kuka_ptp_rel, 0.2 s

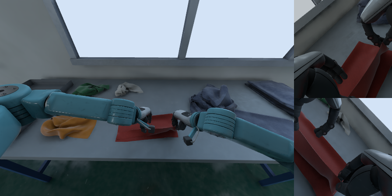R joints 59 49 -56 136 36 -83 52, 469 -143 54, 8 3 -100, 94 34 8, 0, tips 14 45 122, 22 54 125, 5 54 124. L joints 101 27 -97 122 48 -72 88, 470 1 66, -4 -12 -99, -95 31 0, 39, tips 15 -20 124, 21 -74 125, 4 -74 125. Torso joints 204. Base. Head 0 40. Camera 198 0 467, 77 0 -64, 0 -100 0

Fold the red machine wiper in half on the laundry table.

R: PTP_REL {A1 0.02, A2 -0.03, A3 -0.02, A4 0.01, A5 -0.02, A6 -0.05, A7 0.02}
L: PTP_REL {A1 -1.85, A2 -0.08, A3 -1.05, A4 -0.09, A5 -2.59, A6 0.41, A7 0.70}
L: GRIP(39.8)
